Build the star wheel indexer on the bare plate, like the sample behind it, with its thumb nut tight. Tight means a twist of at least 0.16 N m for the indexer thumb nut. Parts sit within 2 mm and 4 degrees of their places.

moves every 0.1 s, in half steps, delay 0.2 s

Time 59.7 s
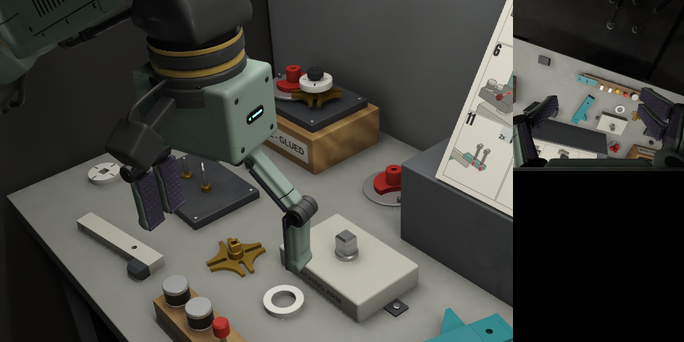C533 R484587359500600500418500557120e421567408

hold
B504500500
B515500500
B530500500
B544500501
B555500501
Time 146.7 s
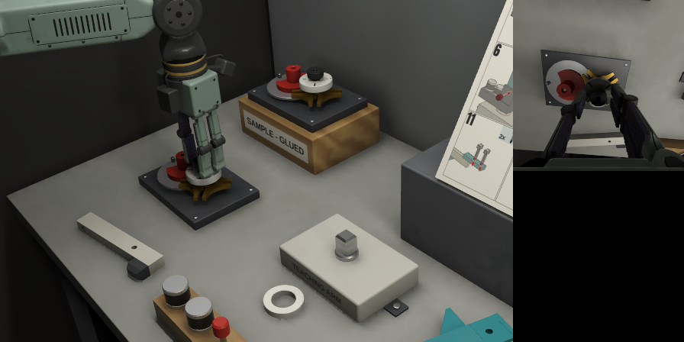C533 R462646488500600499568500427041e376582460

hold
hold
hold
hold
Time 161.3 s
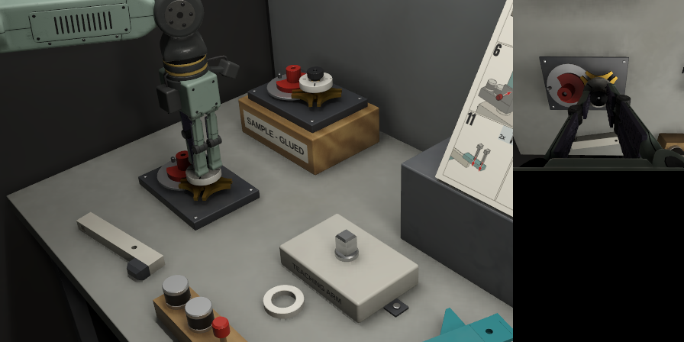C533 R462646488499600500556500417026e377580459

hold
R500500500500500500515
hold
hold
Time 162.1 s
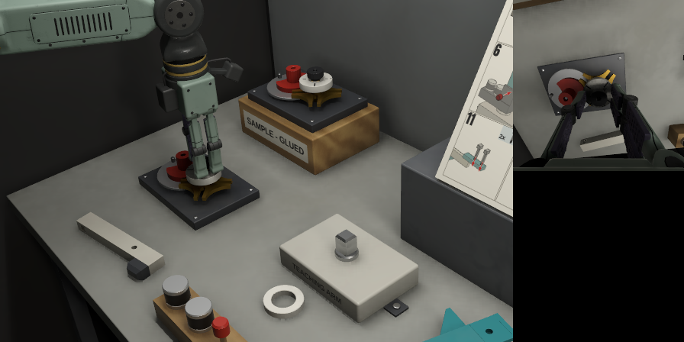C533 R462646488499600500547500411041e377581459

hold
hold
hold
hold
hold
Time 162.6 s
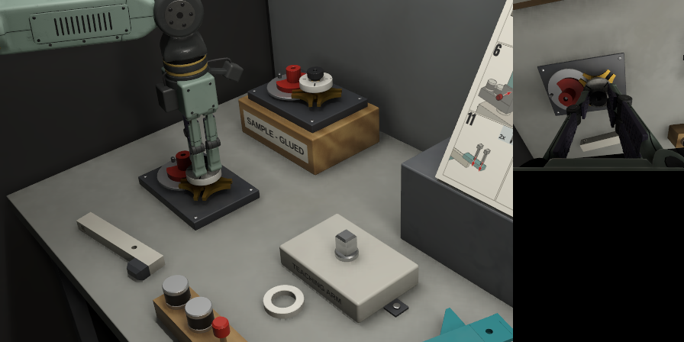C533 R462646488499600500547500411027e377581459

hold
hold
hold
hold
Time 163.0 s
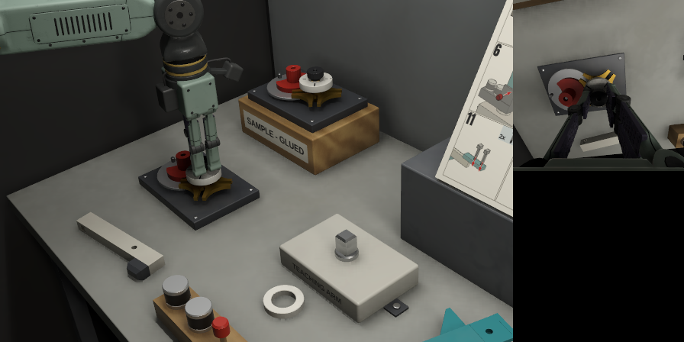C533 R462646488499600500547500412026e377581459

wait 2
R500500500500504500500
R500500500500516500500
R500500500500526500500
R500500500500532500500
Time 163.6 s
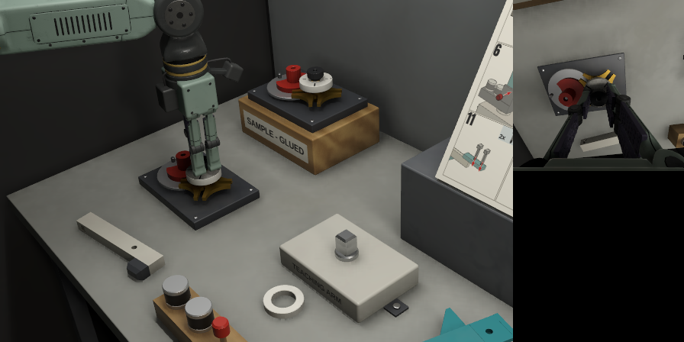C533 R462646488499600500546500411026e377581459

R500500500500532500500
R500500500500532500500
R500500500500532500500
R500500500500532500500
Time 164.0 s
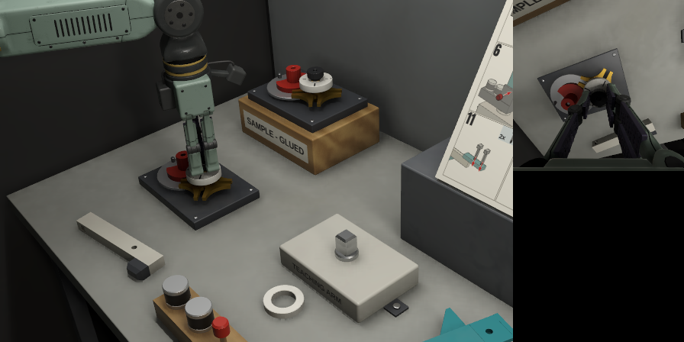C533 R462646488499600500526500404026e377582460

R500500500500532500500
R500500500500532500500
R500500500500532500500
R500500500500532500500
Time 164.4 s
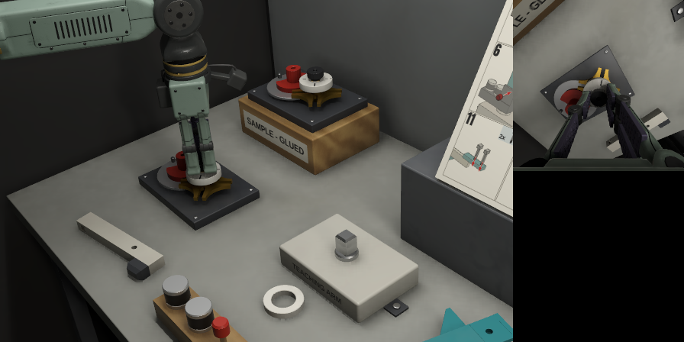C533 R462646488500600500504500400026e377584460

R500500500500532500500
R499500498500534500500
R499500498500532500500
R500500500498532501500
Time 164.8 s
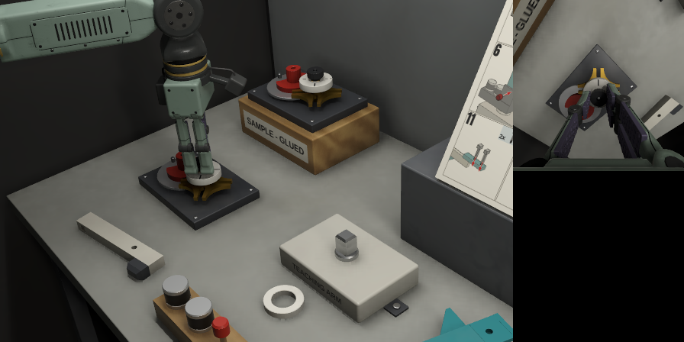C533 R462646488500600500480500402026e376585460

R500500500498532501500
R499500498500532500500
R499500498500528500500
R499500498500516500500
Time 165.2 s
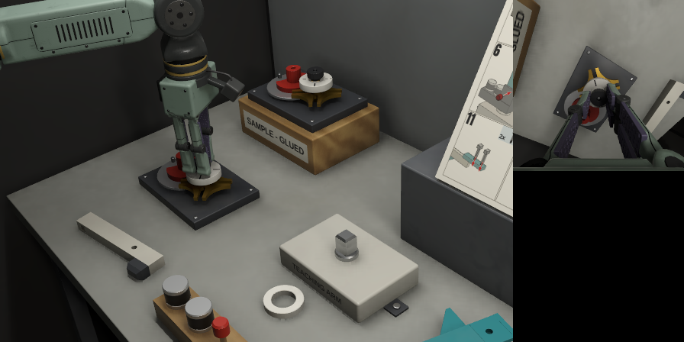C533 R462646488499600500458500409026e376587461

R500500500498506501500
hold
hold
R499500498500508500500
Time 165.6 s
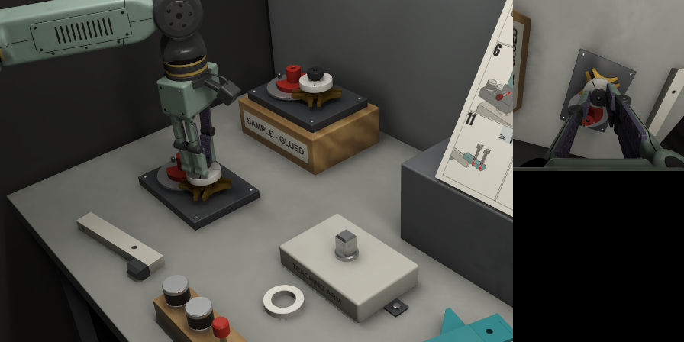C533 R462646488499600500446500416026e376587461

R499500498500538500500
R500500500498564501500
R500500500498576501500
R500500500498580501500
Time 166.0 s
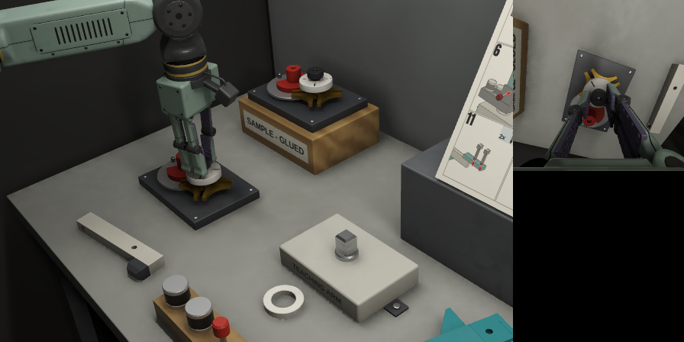C533 R462646488500600501437500422026e376588461

R500500500498580501500
R500500500498578501500
R500500500498578501500
R500500500498580501500
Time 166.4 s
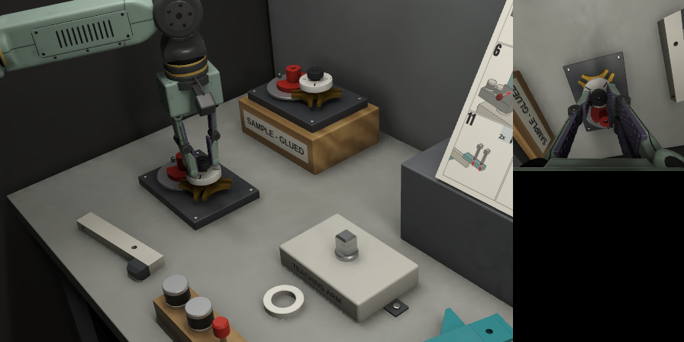C533 R462646488500600500405500468026e376591462

R500500500498578501500
R500500500498578501500
R500500500500580500500
R500500500500578500500
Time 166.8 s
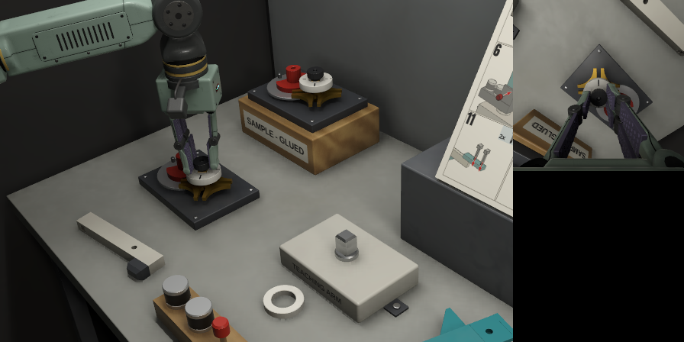C533 R462646488500600500403500523026e376593462

R500500500500578500500
R500500500500556500500
hold
hold
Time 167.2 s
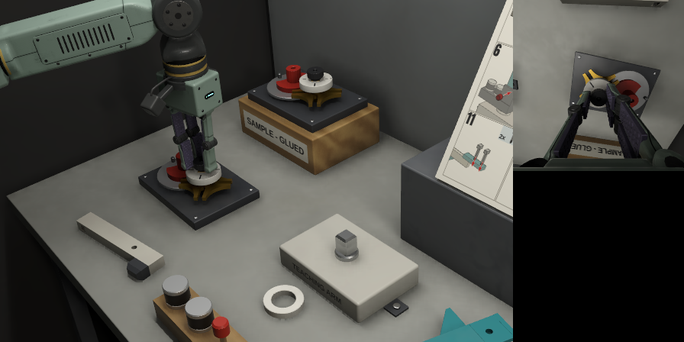C533 R462646488500600500430500572026e376596462

R500500500500500500515
hold
hold
hold
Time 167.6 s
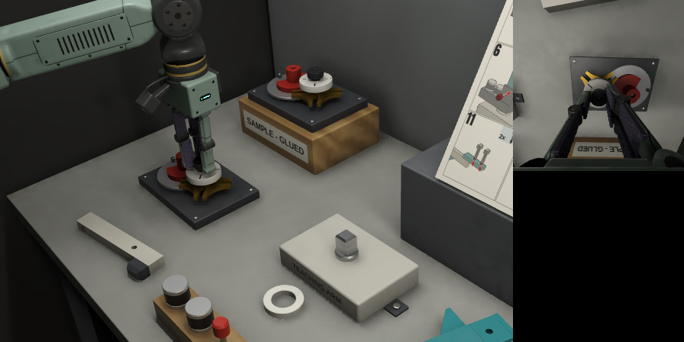C533 R462646488500600500439500579026e376596462

hold
hold
R500500500500486500500
R500500500500440500500
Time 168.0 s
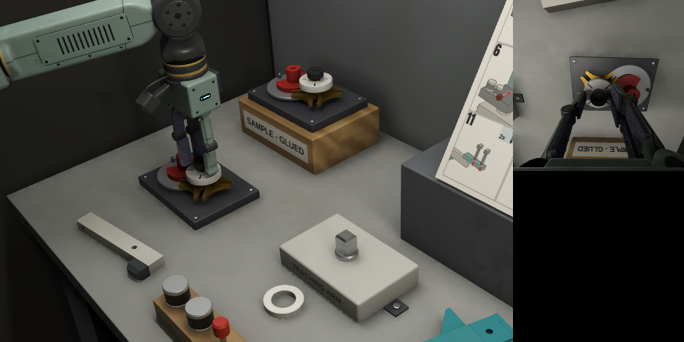C533 R462646488500600500439500579041e376596462

R500500500500398500500
R500500500500380500500
R498500501500374500500
R498500501500376500500
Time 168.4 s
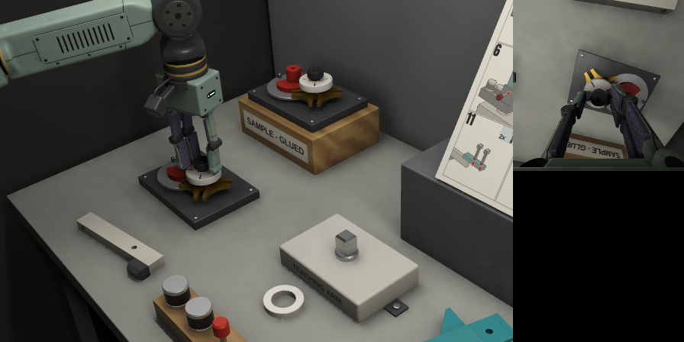C533 R462646488500600500414500551041e376594462

R500498500500374500500
R500498500501376502500
R500500500501376502500
R500502500502376499500
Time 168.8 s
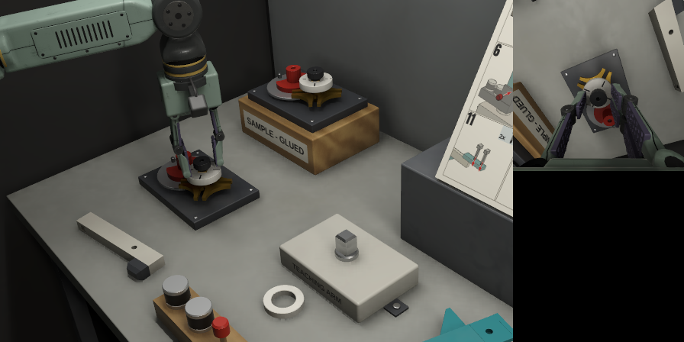C533 R462646488500600500407500464041e376590461

R498500501502376499500
R498500501500374500500
R500498500500374500500
R502500499500376500500
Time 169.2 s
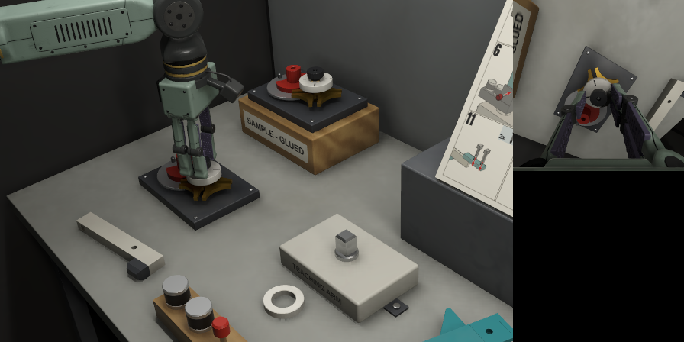C533 R462646488499600501470500405041e376585460

R500500500500390500500
R500500500500436500500
hold
hold
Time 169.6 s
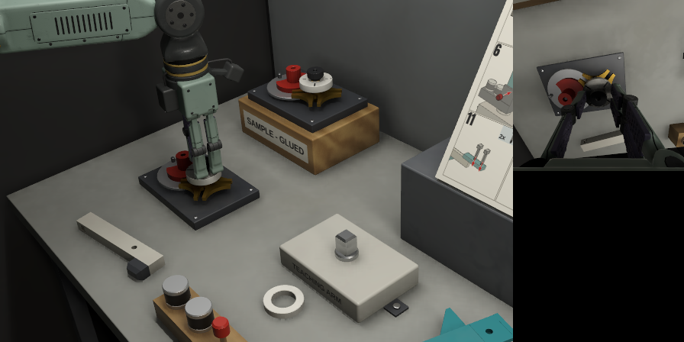C533 R462646488499600500553500415041e377580459

hold
hold
R500500500500500500460
hold
hold
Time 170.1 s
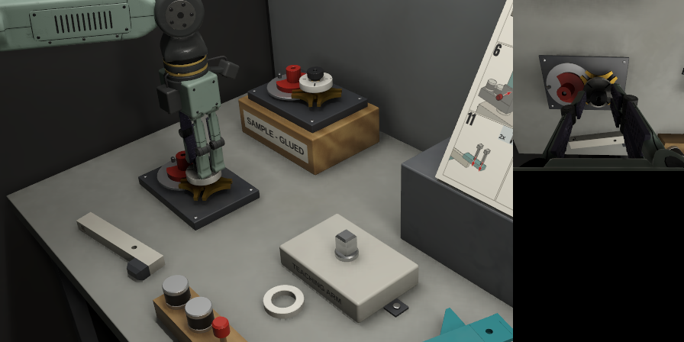C533 R462646488499600500561500421041e377579459

hold
hold
hold
hold
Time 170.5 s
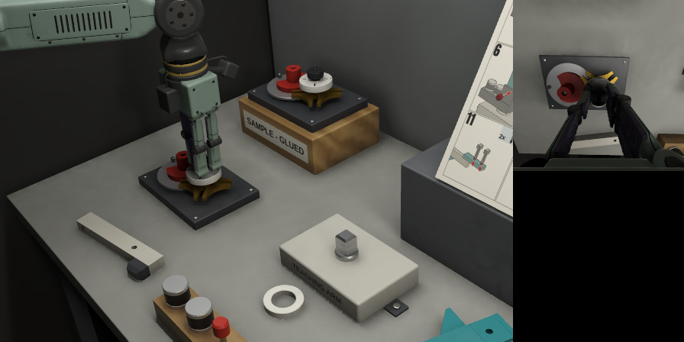C533 R462646488499600500561500421026e377579459

hold
hold
hold
hold
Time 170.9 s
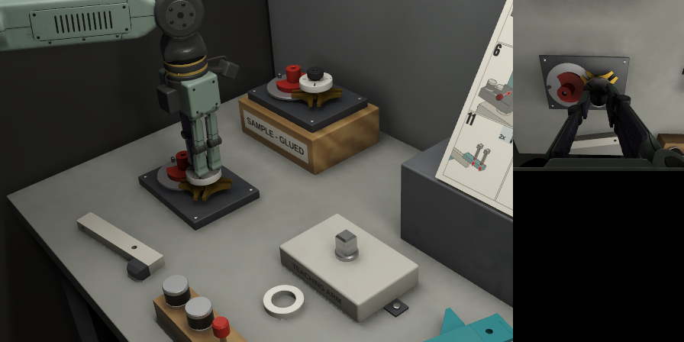C533 R462646488499600499561500421026e377579459

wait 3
R501500502501510502500
R501500502500540500500
R501500502500566500500
R500500500502582499500
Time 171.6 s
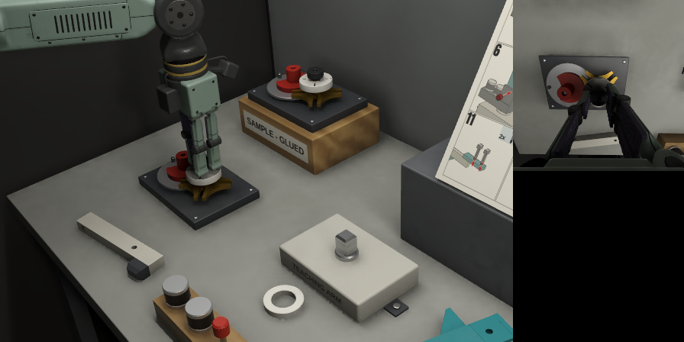C533 R462646488499600499559500419026e377579459

R500500500502584499500
R500500500500584500500
R500500500500584500500
R500500500500584500500
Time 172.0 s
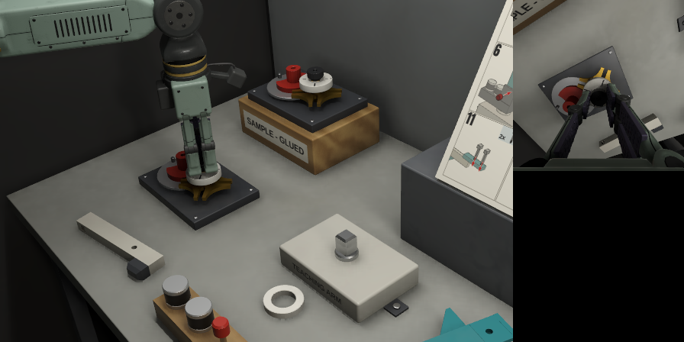C533 R462646488499600500511500401026e377583460

R500500500500582500500
R500500500500584500500
R500500500500584500500
R500500500500582500500
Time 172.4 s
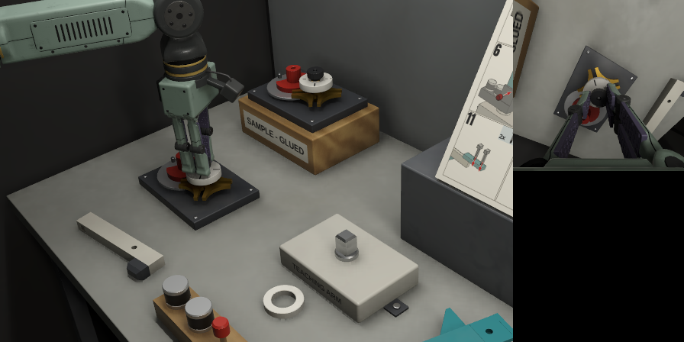C533 R462646488499600500453500412026e376586461

R500500500500584500500
R500500500500582500500
R500500500500584500500
R500500500498582501500
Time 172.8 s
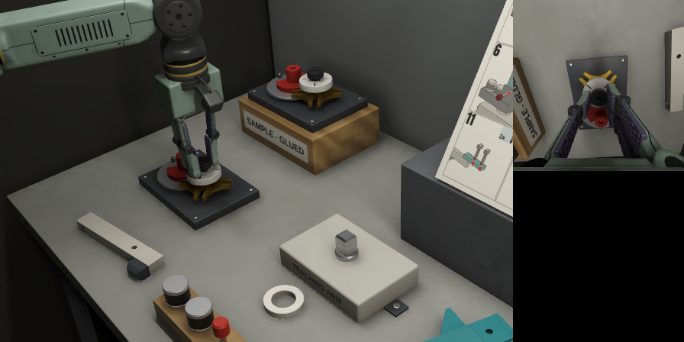C533 R462646488500600501411500454026e376590461

R500500500498582501500
R499500498500584500500
R499500498500582500500
R499500498498582501500
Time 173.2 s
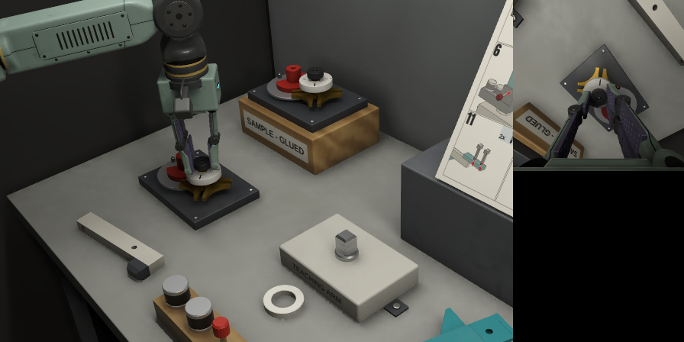C533 R462646488500600500401500512026e376592462

R500500500498584501500
R500500500498574501500
R500500500500544500500
hold
